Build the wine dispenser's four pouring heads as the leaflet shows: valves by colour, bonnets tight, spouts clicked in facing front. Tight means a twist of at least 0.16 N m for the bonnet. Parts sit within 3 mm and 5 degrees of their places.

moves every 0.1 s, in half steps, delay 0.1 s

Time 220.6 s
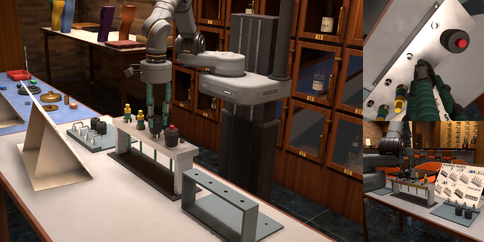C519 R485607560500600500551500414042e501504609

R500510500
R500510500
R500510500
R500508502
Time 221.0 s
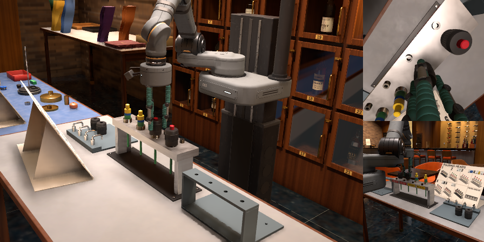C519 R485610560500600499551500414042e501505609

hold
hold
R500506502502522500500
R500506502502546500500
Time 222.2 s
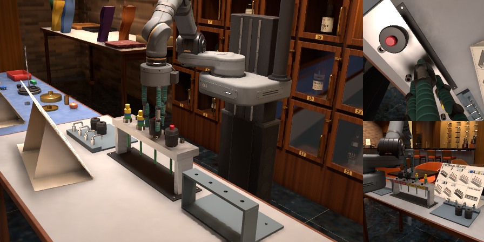C519 R486610560500600500418499443042e501507609

R500504502500604500500e499510502
R499504502500604498500
R499504502500604498500
R499506502500606500500
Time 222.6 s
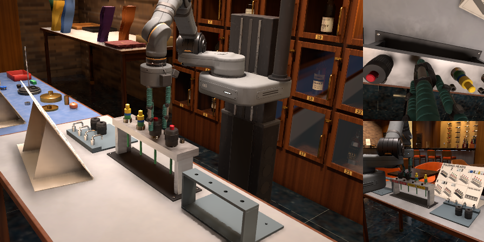C519 R486610560500600500401500517042e501508610

R499506502500606500500
R499504502500604498500e501512506
R499504502500602500500
R499504502500604500500
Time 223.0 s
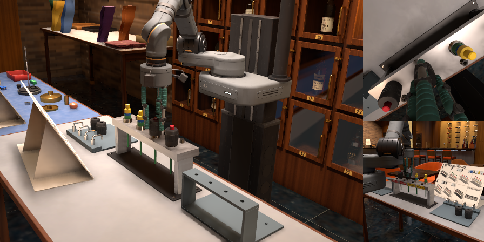C519 R486610560500600500435500576042e501509610

R499504502500606498500
R499504504500604500500
R499504504500604500500e503512505
R499504504500604500500
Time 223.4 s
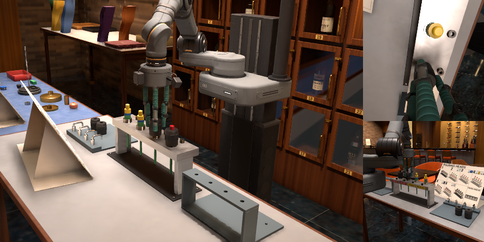C519 R485610560500600500508500600042e502510611

R499504504500604500500
R499504502500604500500
R499504502500606500500
R499504502500606500500
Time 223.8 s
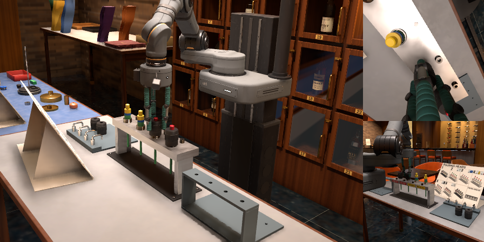C519 R485610560500600500576500565042e502512612

R500504502500604500500
R500504502500600500500e503514505
R500504502500582500500
R500504502500560500500
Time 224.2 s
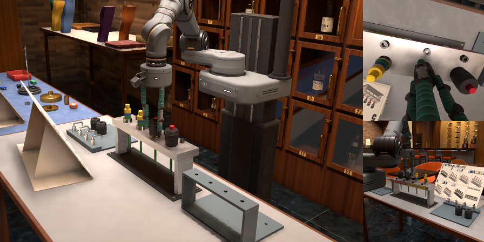C519 R485610560500600500600500496042e502514612

R500504502500532500500
R500504502500512500500
hold
hold
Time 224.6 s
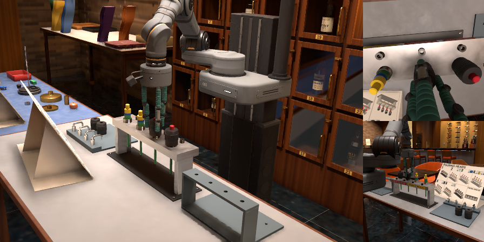C519 R485610560500600500597500475042e503515612

R500502502500500500514
R500500502500496500508
R500500502500478500500
R500498500498454500500
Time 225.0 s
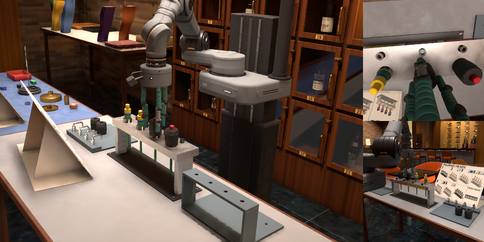C519 R485610560500600500598500482050e503515612

R500498500500426500500
R500500500500406500500
R500500498500396500500
R500500500500394500500e497498497
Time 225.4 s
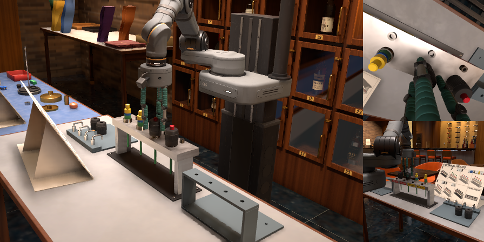C519 R485610560500600500593500537050e502513612

R500500500500394500500
R500500500500394500500
R500498500500394500500
R500500500502394500500
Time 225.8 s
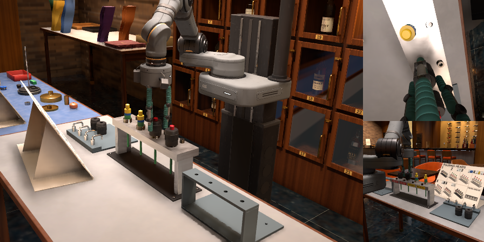C519 R486610560500600500537500593050e502511612

R500500500500394500500
R500500500500394500500
R500500500500394500500
R500500498500394500500
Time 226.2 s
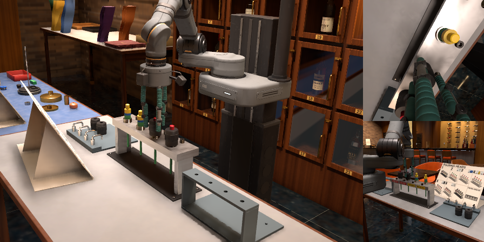C519 R486610560500600500458500591050e501509611

R500502500500396500500
R498500500500394502500
R500500502500394502500e500500498
R500500500500394500500e498504500
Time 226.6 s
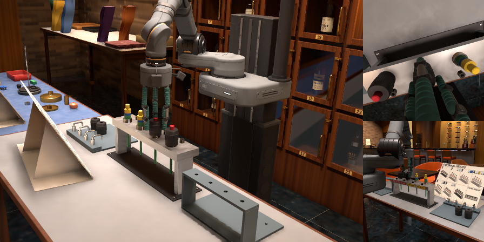C519 R486610560500600500403500522050e501508610

R498500500502396500500
R500500500502394500500
R500500498500394500500
R500500498500394500500
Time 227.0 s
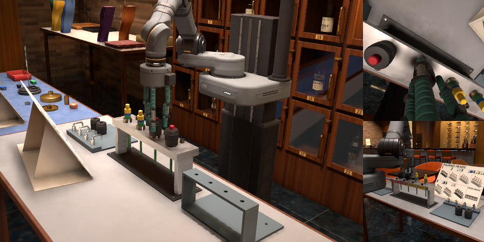C519 R485610560500600500411500454050e501508609

R500500502500394500500
R500500500500398500500
R500500500500416500500
R500500500500442500488
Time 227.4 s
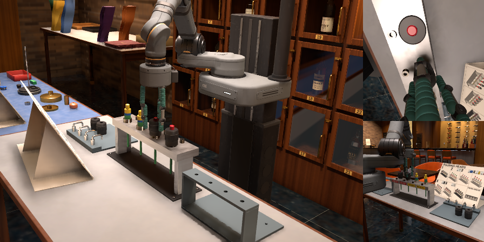C519 R485610560500600500475500403050e501506609

R500500500500468500500
hold
hold
hold
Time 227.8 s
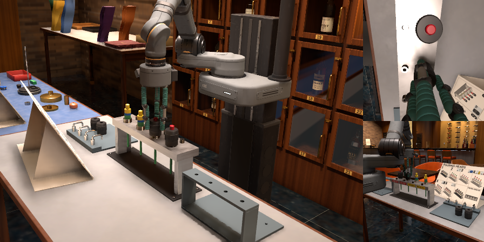C519 R485610560501600500489500401041e501506609

hold
R500500502500504502500
R500500502500522502500
R500500502500546500500e500508506
